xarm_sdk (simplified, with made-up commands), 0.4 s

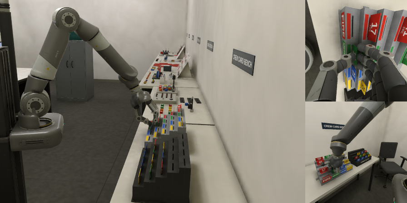R 614 62 89, 43 -16 -89, 84 -30 46, 0, tips 0 -13 176, 30 11 178, 0 11 179, -30 11 178. Base. Camera 248 -1273 567, 26 93 -26, 97 -26 2
arm.set_servo_cartesian([613.8, 62.2, 89.5, 152.9, 0.1, 70.1])
arm.set_gripper_position(2)
arm.move_thumb(0.0, -12.6, 175.8)
arm.move_index(30.3, 11.2, 178.1)
arm.move_middle(0.0, 11.1, 178.5)
arm.move_ring(-30.3, 11.5, 178.0)
base.move(0.0, 0.0, 0.0)

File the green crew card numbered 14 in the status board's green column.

arm.set_servo_cartesian([612.9, 52.0, 118.3, 152.8, 0.1, 70.1])
arm.set_gripper_position(69)
arm.move_thumb(0.0, -17.9, 175.9)
arm.move_index(30.3, 15.9, 178.1)
arm.move_middle(0.0, 16.3, 178.5)
arm.move_ring(-30.3, 16.7, 177.9)
